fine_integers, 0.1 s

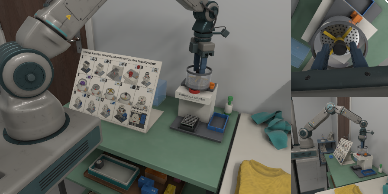R 600 -291 243, 0 0 -100, -75 -67 0, 39. Base. Camera -264 -489 582, 79 40 -47, 45 -89 0
60020,-29115,24259,28658,-12850,-4,3888,0,0,0

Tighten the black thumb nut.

60016,-29138,24243,30243,-8758,-59,3888,14,-2,2
